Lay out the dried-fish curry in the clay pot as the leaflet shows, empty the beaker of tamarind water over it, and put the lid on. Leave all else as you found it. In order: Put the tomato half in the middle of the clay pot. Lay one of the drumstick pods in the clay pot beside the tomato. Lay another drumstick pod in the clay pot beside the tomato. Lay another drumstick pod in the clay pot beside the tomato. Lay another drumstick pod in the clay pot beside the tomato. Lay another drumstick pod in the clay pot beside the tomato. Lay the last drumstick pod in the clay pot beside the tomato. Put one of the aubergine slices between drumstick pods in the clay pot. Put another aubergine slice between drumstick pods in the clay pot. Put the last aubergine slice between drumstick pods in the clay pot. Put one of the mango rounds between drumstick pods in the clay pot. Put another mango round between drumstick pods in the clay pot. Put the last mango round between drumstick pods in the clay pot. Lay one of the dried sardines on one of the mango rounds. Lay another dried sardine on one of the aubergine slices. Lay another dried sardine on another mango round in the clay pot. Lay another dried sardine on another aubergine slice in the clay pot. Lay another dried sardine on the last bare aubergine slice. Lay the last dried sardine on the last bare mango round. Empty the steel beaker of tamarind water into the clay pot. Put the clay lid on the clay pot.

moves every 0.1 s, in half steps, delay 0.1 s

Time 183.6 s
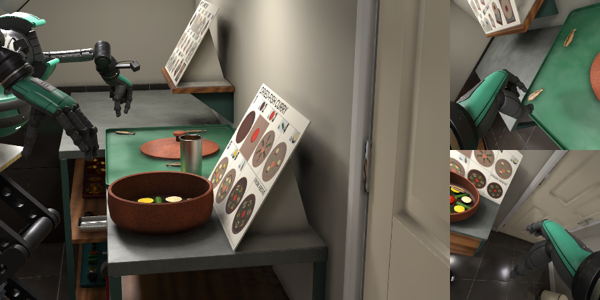C515 R427584549500600500600500491096t515488623i521606624m504606625r487607622l472604602e318540542 L414623812494600502466500406019t515477625i515430626m506457574r490459566l478461560e326577769

L480508529
hold
hold
hold
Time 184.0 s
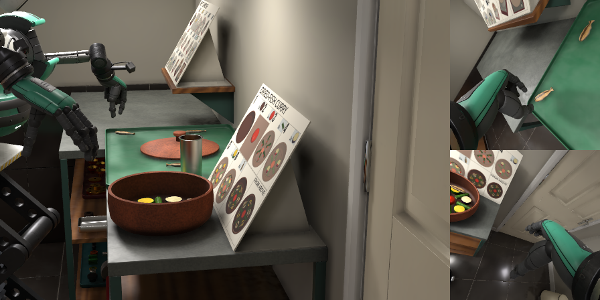C515 R427584549500600500600500491096t515488623i521606624m504606625r487607622l472604602e318539542 L410624817494600502468500405019t515477625i515430626m506457574r490459566l478461560e324577767

hold
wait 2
L515512501
L528528499
L537544498
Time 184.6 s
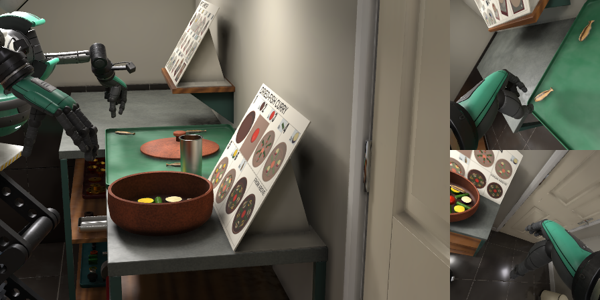C515 R427584549500600500600500491096t515488623i521606624m504606625r487607622l472604602e318539542 L411625817494600502468500405019t515477625i515430626m506457574r490459566l478461560e325577767

L535550497
L523550500
L513544500t500495500i500505500e516508508
L504534499t500493500i500507500e506508502
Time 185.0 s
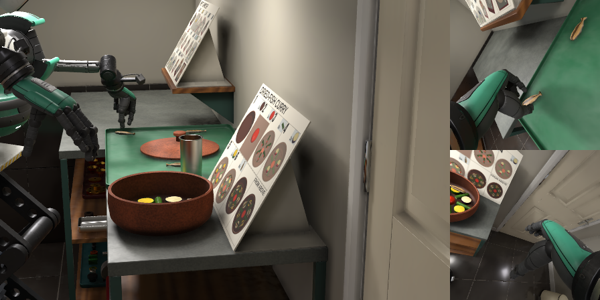C515 R427584550500600500600500491096t515488623i521606624m504606625r487607622l472604602e318539542 L418635817493600502468500405019t515477625i515430626m506457574r490459566l478461560e330577771

L503524499t500493500i500507500e503510499
L500512500t500494500i500507500
Lt501494500i501507500
Lt500495500i501508500
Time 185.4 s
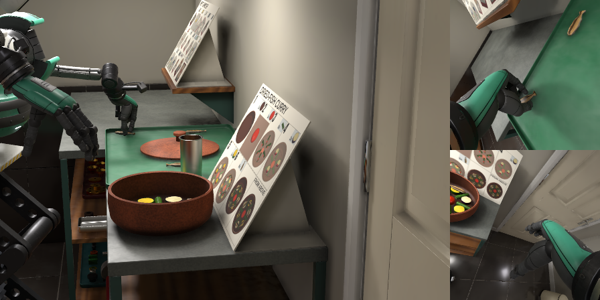C515 R427584549500600500600500491096t515488623i521606624m504606625r487607622l472604602e318539542 L419640817494600503468500405008t515469625i515437626m506457574r490459566l478461560e331579771

Lt500498499i501505498
Lt500494498i501509497m500500499l501500499
Lt501490497i502512496m500500497r500500497l501500497
hold
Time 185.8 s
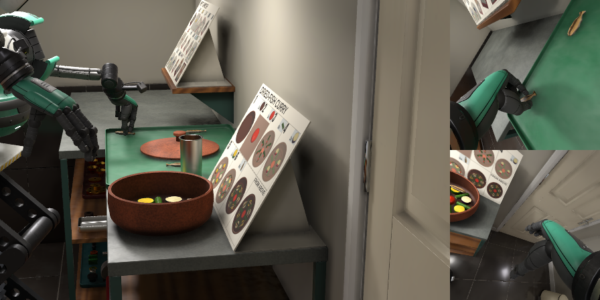C515 R427584549500600500600500491096t515488623i521606624m504606625r487607622l472604602e318539542 L419640817494600503468501405005t515468625i515439626m506456574r490459566l479461559e331579771

L498500499t501490497m500500497r500500497l501500497
L499488497m500500497r500500497l501499497
L501474492m500500497
L508462482500502500500m500500497r500500497l500500498
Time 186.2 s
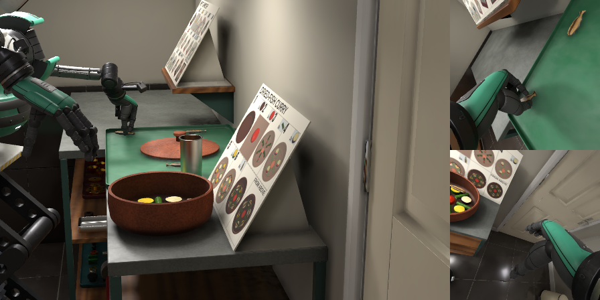C515 R427584549500600500600500491096t515488623i521606624m504606625r487607622l472604602e318539542 L418639817494600502468500405004t515467625i516440626m506456570r490459562l479461556e331579771

L517458463500504500500m500500497r500499497l500500498
L528456444499506502500
L536460426497510501500m500500497r500499497l500499498e516500510
L545460412497512501500e525500515
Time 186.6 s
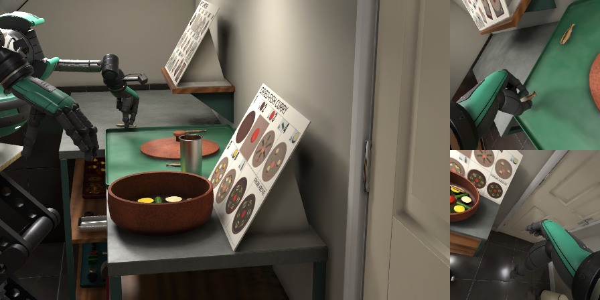C515 R427584549500600500600500491096t515488623i521606624m504606625r487607622l472604602e318539542 L422631810494600503466500406005t515467625i516440626m507456567r490459558l479460553e332577772

L550462397497514501500m500500497r500499498l500499499e537496521
L556458384497518501500e552488528
L557462376497520503500e567488531
L558462374497522503500e578484533
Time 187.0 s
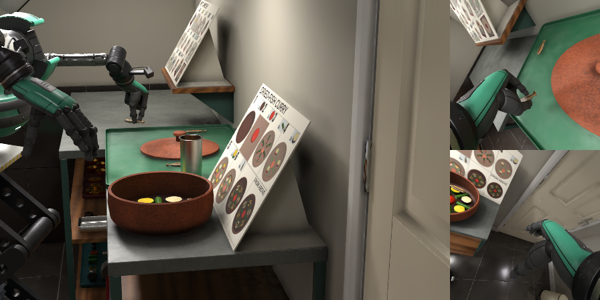C515 R427584550500600500600500491096t515488623i521606624m504606625r487607622l472604602e318540542 L432623790493600502457499410005t515467625i516440626m507456564r490458556l478459551e339576776

L553466370497522503500e591478531
L549470369497524503500
L547472368497524501500
L544476365495524502500
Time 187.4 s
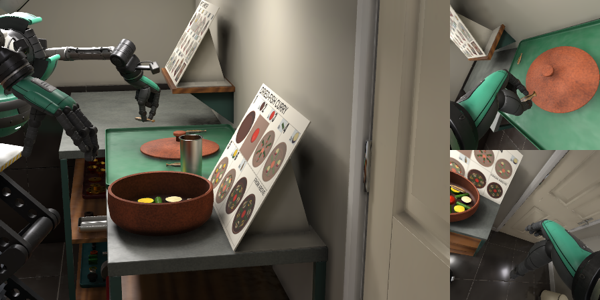C515 R427584550500600500600500491096t515488623i521606624m504606625r487607622l472604602e318540542 L443616763492600502443497418005t515467625i516440626m507456563r490458556l478459551e357572782

L538478363495526502500
L534480362497526503500t502490497m500499499r499499500l500499500
L529484360497526503500
Re500500500 L525488358497526503500e631434452
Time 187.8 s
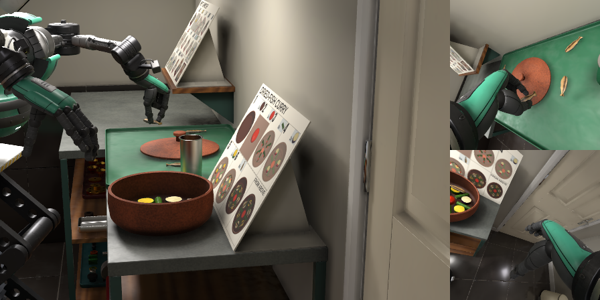C515 R427584550500600500600500491096t515488623i521606624m504606625r487607622l472604602e318540542 L451611735491600502430495429005t515467625i516440626m507456563r490457556l478459551e383560782

L523492358495526502500e626434435
L519494357495526502500e620444420
L514500355495526502500e611458409
L509502355497526503500e602466399
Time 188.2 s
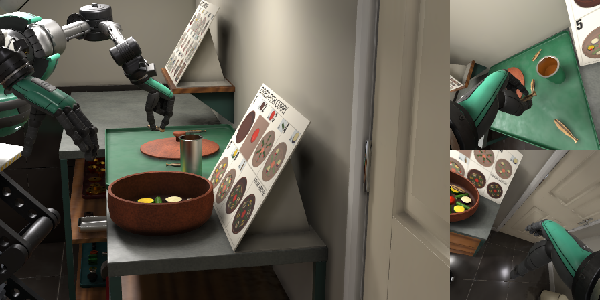C515 R427584549500600500600500491096t515488623i521606624m504606625r487607622l472604602e318539542 L456610706489599502418492443005t516467624i516440626m507455563r490457556l478458551e409548770

L505506354497526503500e592476392
L502506353495524502500e579484385
L497510355496524501500e568492380
L492514356497522501500e556498378
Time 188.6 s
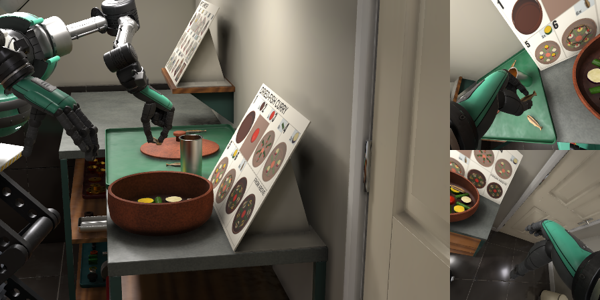C515 R427584549500600500600500491096t515488623i521606624m504606625r487607622l472604602e318539542 L457611677487599503410489458005t516467624i516440626m507455563r490457556l478458551e428542747

L488516354497522501500e546508376
L486520354497520503500e535516372
L484522359497518503500e522518379
L486518368496516501500e510514385
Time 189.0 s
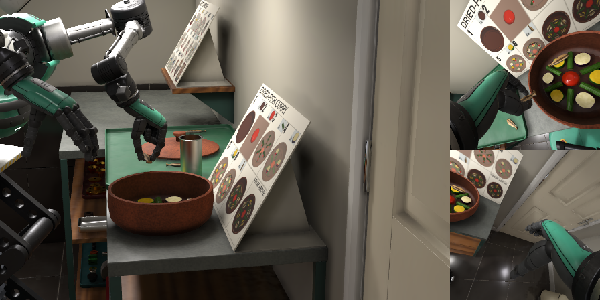C515 R427584549500600500600500491096t515488623i521606624m504606625r487607622l472604602e318540542 L454614648486599505405487473005t516467624i516440626m507455563r490457556l478458551e438543721

L487516388496514501500
L491512415498510499500
L496506444
L500502475498502499500
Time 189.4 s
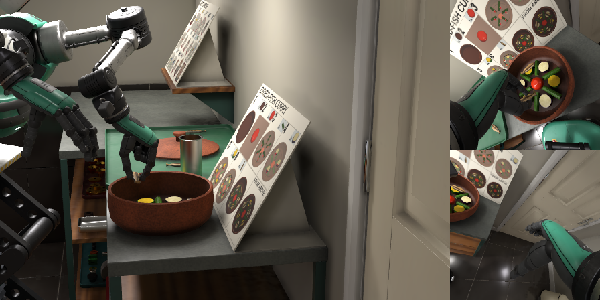C515 R427584549500600500600500491096t515488623i521606624m504606625r487607622l472604602e318540542 L451618623485599506403486482005t516467624i516440626m507455563r490457556l478458551e439547698

L502500494
hold
L500500500498500499500
hold
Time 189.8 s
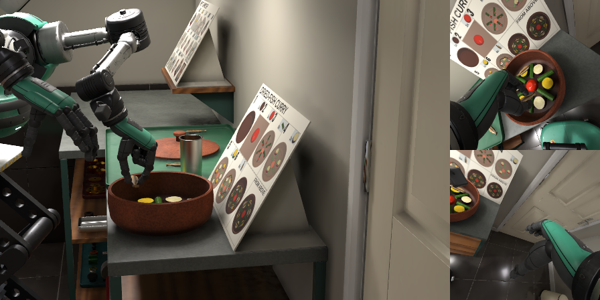C515 R427584549500600500600500491096t515488623i521606624m504606625r487607622l472604602e318540542 L451618621485599505402486483005t516467624i516440626m507455563r490457556l478458551e439547698

hold
hold
hold
L494520498
L487542495
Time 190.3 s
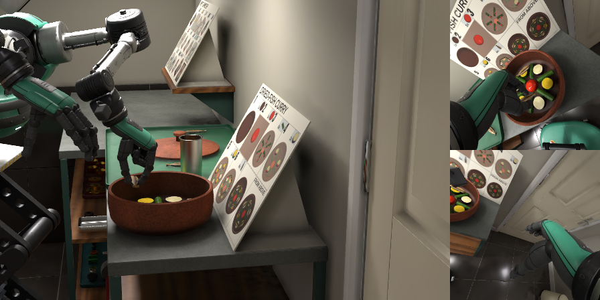C515 R427584549500600500600500491096t515488623i521606624m504606625r487607622l472604602e318540542 L451618621485599504402486483005t516467624i516440626m507455563r490457556l478458551e439547698

L487556495
L491554497
L496544499
L498532499t500493498i501508498
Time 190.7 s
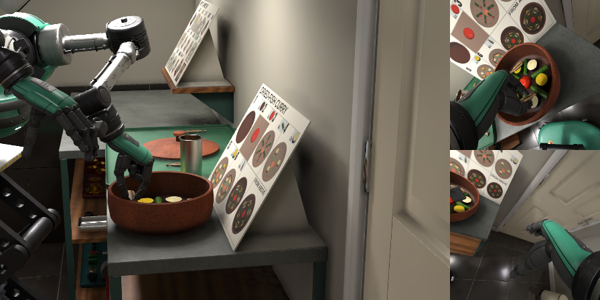C515 R427584549500600500600500491096t515488623i521606624m504606625r487607622l472604602e318540542 L449628620485599505402486483005t516467624i516440626m507455563r490457556l478458551e439552695

L500518500t500498499i500503499
L500510500t500501500i500499500
Lt500501500
Lt500501500i500498500
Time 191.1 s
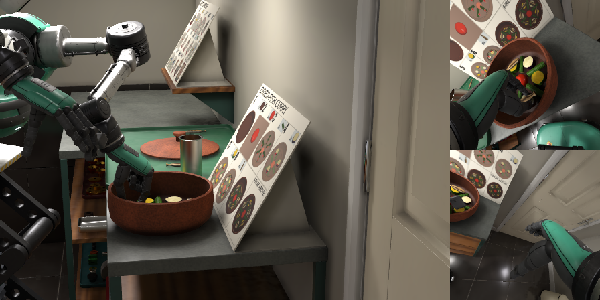C515 R427584549500600500600500491096t515488623i521606624m504606625r487607622l472604602e318540542 L449633620485599505402486483007t515469624i515440626m507455563r490457556l478458551e439555694

Lt501502500i500498500
Lt500505500i499493500m500500502r500501501l500501501
Lt500506500i499493499r500500503l500500503
Lt500504500m500501507r500502506l500501504
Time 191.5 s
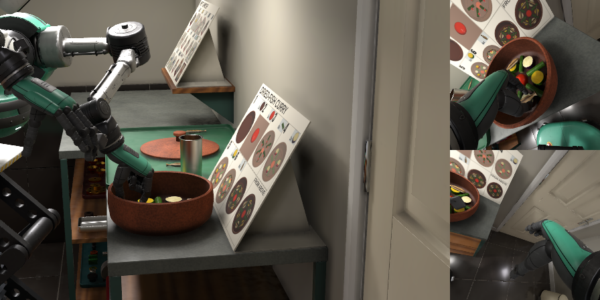C515 R427584549500600500600500491096t515488623i521606624m504606625r487607622l472604602e318540542 L449633620485599505402486483011t516471625i515436626m507455563r490457556l478458551e439555694

Lt500501500m500503506r500501503
Lm500501507r501503504l501503504
L500492500i501501500m499500505r500501505l501502503
L500480500l501501503
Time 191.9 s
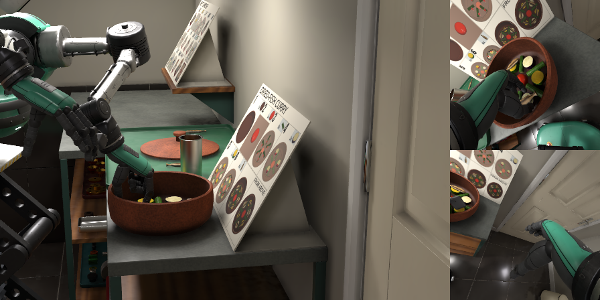C515 R427584549500600500600500491096t515488623i521606624m504606625r487607622l472604602e318540542 L449633620485599505402486483016t515475625i515430625m507457570r490459562l478460556e439555694

L500468506i500501500r500500502
L501460515t500501500i499500500m500500501r500500501l500500501
L502458537500498500500t500503500i500498500
L507460561500492500500i500498500
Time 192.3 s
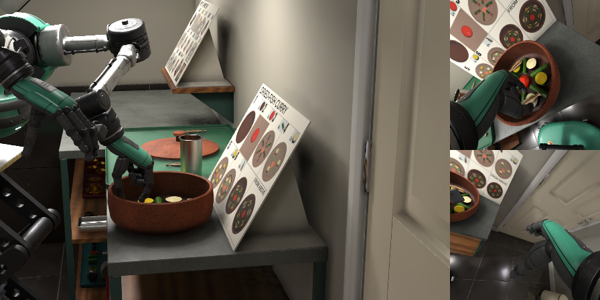C515 R427584549500600500600500491096t515488623i521606624m504606625r487607622l472604602e318540542 L449627621485599504402486483016t515475625i515431625m506457573r490460566l479461559e440553697

L509464585498486499500
L509466603498482499500
L510466620499478497500e490474611
L511464630499474497500e479476617
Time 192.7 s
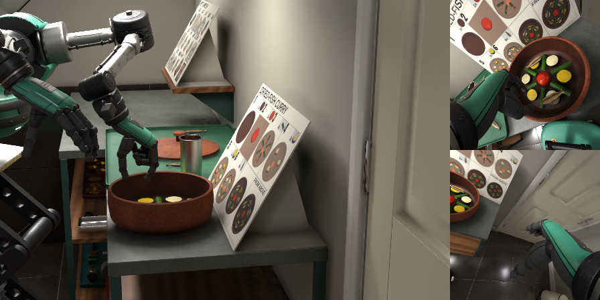C515 R427584549500600501600500491096t515488623i521606624m504606625r487607622l472604602e318540542 L450620637486599502404487475020t515478625i515429625m506457574r490460566l478461559e440548712

L512464639499470497500e467480628
L511468641499468497500e455486631
L512472644499466496500e443490624
L512476644499464496500
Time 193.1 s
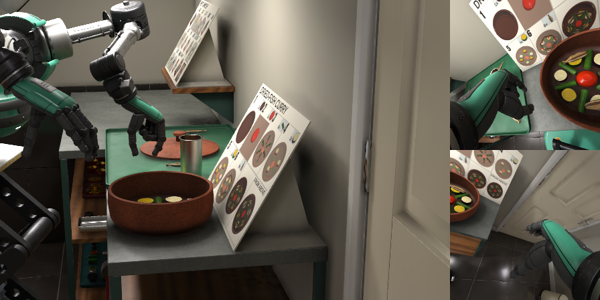C515 R427584549500600501600500491096t515488623i521606624m504606625r487607622l472604602e318540542 L453613664488599497410488457020t515478625i515429625m506457574r490460566l478461559e434544738

L512478644499464496500
L510486645499462496500
L512486646500460494500
L512490646502460494500e398528583
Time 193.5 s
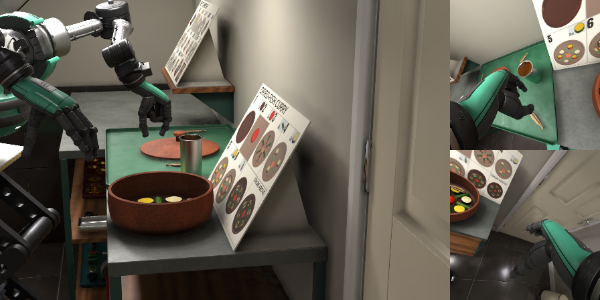C515 R427584549500600501600500491096t515488623i521606624m504606625r487607622l472604602e318539542 L455608693493600493424490436020t515478625i515429625m506457574r490460566l478461559e418546762

L512496644502460494500e400530570
L512500644502460494500e402536558
L514504644502458494500
L514508646502458494500
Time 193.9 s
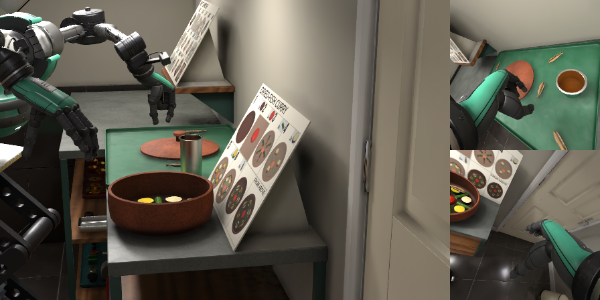C515 R427584549500600501600500491096t515488623i521606624m504606625r487607622l472604602e318540542 L458607722499600492444493418020t515478625i515429625m506457574r490460566l478461559e398553777

L512514644502460494500
L512518644502462494500
L514520644504462495500
L514524644504462495500
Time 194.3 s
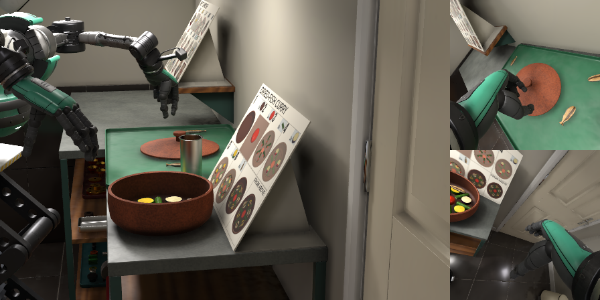C515 R427584549500600500600500491096t515488623i521606624m504606625r487607622l472604602e318540542 L460610751505600492468494405020t515478625i515429625m506457574r490460566l478461559e381561782

L514528644504462493500
L512532644506464494500
L513534642506466496500
L514538640504470495500
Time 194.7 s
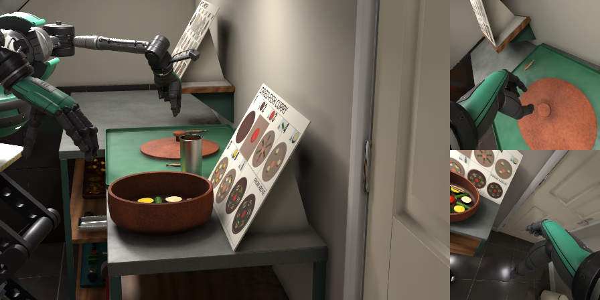C515 R427584549500600500600500491096t515488623i521606624m504606625r487607622l472604602e318540542 L463615780510599496493497400020t515478625i515429625m506457574r490460566l478461559e375563783

L513538635504472495500
L511536628505476498500
L510530607505480498500
L510522584505486498500
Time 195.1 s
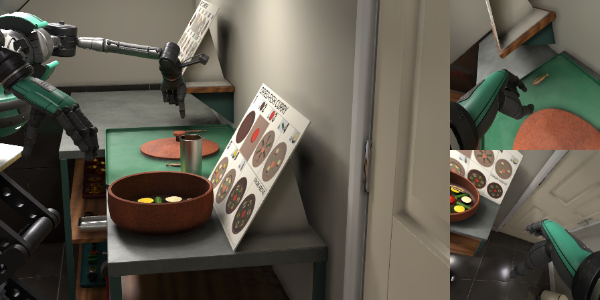C515 R427584549500600500600500491096t515488623i521606624m504606625r487607622l472604602e318540542 L465622807513599500513498401020t515478625i515429625m506457574r490460566l478461559e377563783

L505514553503492499500
hold
hold
L502500501503500499500
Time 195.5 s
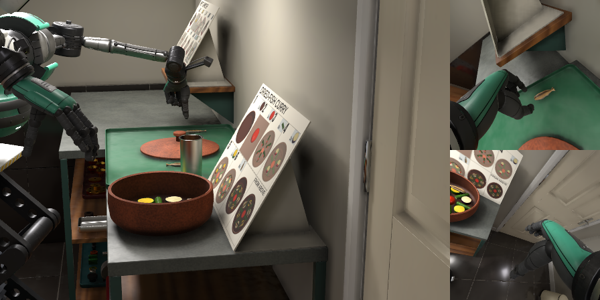C515 R427584550500600500600500491096t515488623i521606624m504606625r487607622l472604602e318540542 L466626819513599502519499402020t515478625i515429625m506457574r490460566l478461559e381562783

hold
L500500500
hold
hold
hold
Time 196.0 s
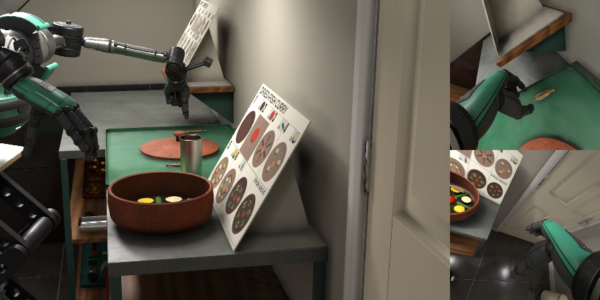C515 R427584549500600500600500491096t515488623i521606624m504606625r487607622l472604602e318540542 L466626819514599503519500402020t515478625i515429625m506457574r490460566l478461559e381562783

hold
hold
L501500498
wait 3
L513512506
L527524513
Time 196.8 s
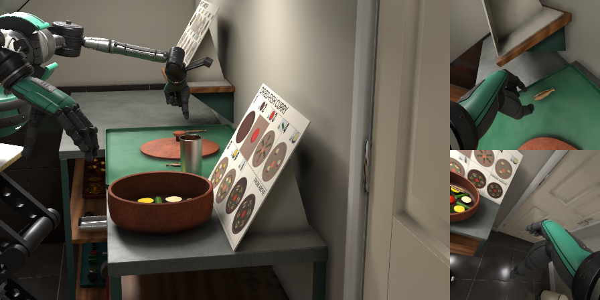C515 R427584549500600500600500491096t515488623i521606624m504606625r487607622l472604602e318540542 L466626819514599503519500402020t515478625i515429625m506457574r490460566l478461559e381562783

L538536517500502500500
L538542517500504500500
L526544511
L513542505t500496500i500503500
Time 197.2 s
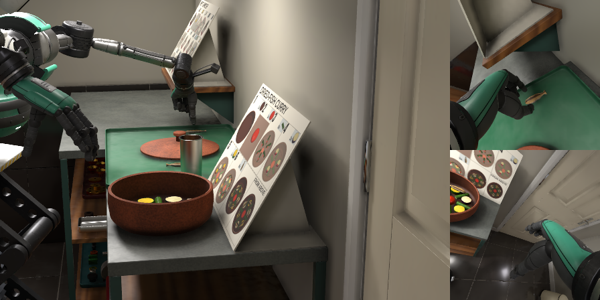C515 R427584549500600500600500491096t515488623i521606624m504606625r487607622l472604602e318540542 L473634823513599502518500402020t515478625i515429625m506457574r490460566l478461559e391562780

L504532501t500494500i500505500
L502524501t500494500
L499514502t500495500i500505500
Lt500495500i500505500
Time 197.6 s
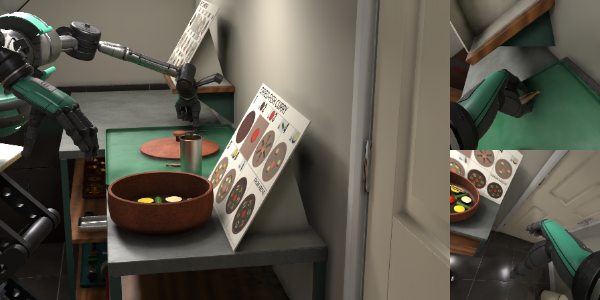C515 R427584549500600500600500491096t515488623i521606624m504606625r487607622l472604602e318540542 L474639823514599503517500402013t515473625i515433625m506457574r490460566l478461559e393563779

L497504501t500495500i500505500
Lt500494500i500505500
Lt500494500i500505500
Lt500496499i500503499
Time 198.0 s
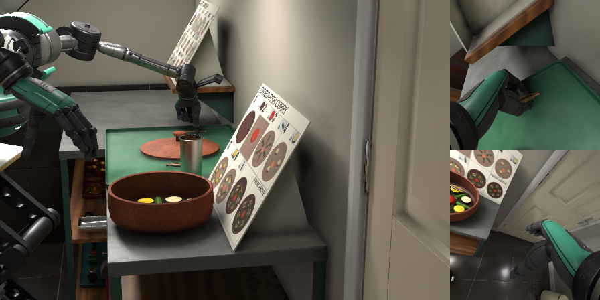C515 R427584549500600500600500491096t515488623i521606624m504606625r487607622l472604602e318540542 L474639823514599502517500402008t515470625i516438626m506457574r490460566l478461559e393563779

Lt501491497i501507497m500500498r500499498l501499499
L497500501t501489496i501509497m500500497r500500497l501499497
L497488501i501508498m500500497r500500497
L498470499i501509498m500500497r500500497l501500498
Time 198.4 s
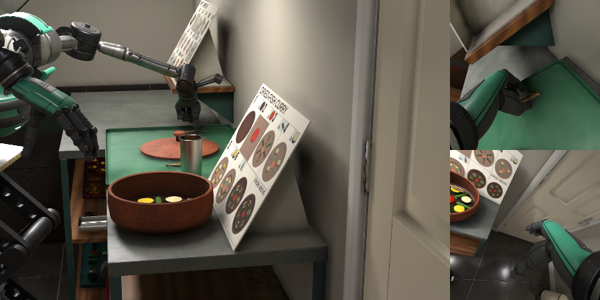C515 R427584549500600500600500491096t515488623i521606624m504606625r487607622l472604602e318540542 L474639823514599502517500402006t515469625i515439625m506457572r490460564l479460558e393563779

L500452494m500500497r500500497l501500498
L499440478500502500500m500500497r500500497l500500498
L498436461
L495434439498504499500m500500497r500499497l500500498
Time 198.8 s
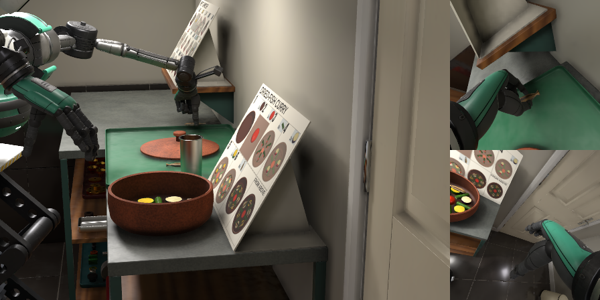C515 R427584550500600500600500491096t515488623i521606624m504606625r487607622l472604602e318540542 L474631821514599502517500401005t515468624i515439626m506456569r490460561l479460555e390562780

L494436418498506499500
L491442396497508501500m500500497r500499497l500499498
L491448379497508501500
L488454367497508501500t500491498m500499497r500499498l500499499
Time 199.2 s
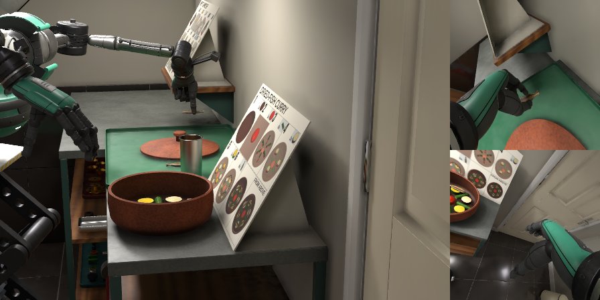C515 R427584550500600500600500491096t515488623i521606624m504606625r487607622l472604602e318540542 L473619805515599501513499401005t515468624i515439626m506456566r490459558l479460553e384561782

L488460361497510501500
L489464359496510501500
L490470357496510501500i502510497r499499499l500499499
L488472356495510502500e544482488
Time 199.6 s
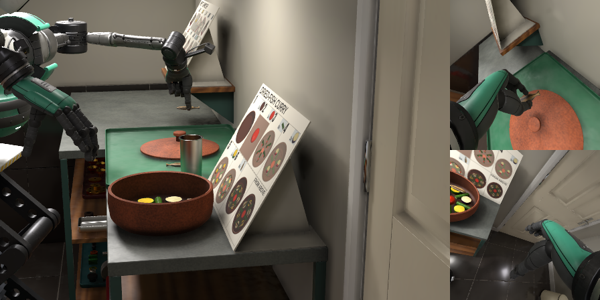C515 R427584549500600500600500491096t515488623i521606624m504606625r487607622l472604602e318540542 L471610778515599499507498400006t515468625i515439626m506455563r490458556l478459552e385560782

L488476356495512502500e555478483
L488478356495512502500e563474477
L488486356497512503500e572476469
L490486355497512501500
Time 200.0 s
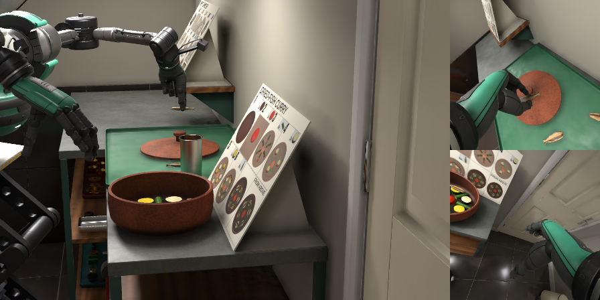C515 R427584549500600500600500491096t515488623i521606624m504606625r487607622l472604602e318539542 L469605749515599495500495400006t515468625i516439626m506455563r490457556l478458551e395556778

L490490355496512501500
L488494354495512502500e586474439
Re500500500 L487498352495514502500e585452423
L487502352495514502500e578430406
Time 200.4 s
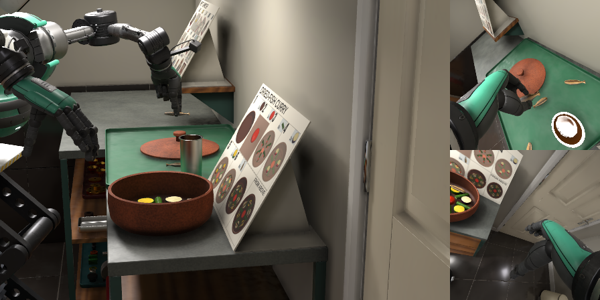C515 R427584549500600500600500491096t515488623i521606624m504606625r487607622l472604602e318540542 L467602720514599492491493401006t515468625i516439626m506455563r490457556l478458551e412552768

L488506354496512501500e569414390
L490510357497510501500e560420379
L490514357497510501500e555450375
L490516357495512502500e550482380
